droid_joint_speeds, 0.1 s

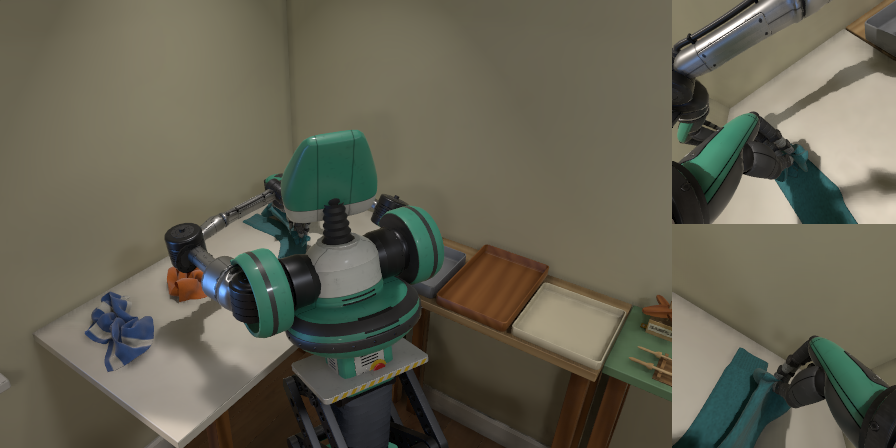R joints 85 25 -59 63 53 -52 14, 772 -119 77, 22 8 -97, 92 32 24, 0, tips 16 34 124, 22 48 125, 7 48 124, -12 47 122, -28 49 109. L joints 101 18 -85 94 74 -60 24, 526 -117 84, 0 0 -100, -58 82 0, 0, tips 14 -39 124, 22 -52 126, 1 -50 125, -12 -47 122, -28 -49 109. Torso joints 156. Base. Camera -921 565 1072, 75 -42 -51, -49 -87 0

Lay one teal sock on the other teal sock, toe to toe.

[-0.01, -0.16, -0.09, -0.05, -0.10, -0.22, 0.18, 1.00, 0.000, 0.000, 0.000, 0.000, 0.000, 0.000, 0.000, 0.000, 0.000, 0.000, 0.000, 0.000, 0.000, 0.000, 0.000, -0.07, 0.29, -0.03, 0.42, -0.12, 0.01, 0.16, 1.00, 0.000, 0.000, 0.000, 0.000, 0.000, 0.000, 0.000, 0.000, 0.000, 0.000, 0.000, 0.000, 0.000, 0.000, 0.000, 0.000, 0.000, 0.000, 0.00]
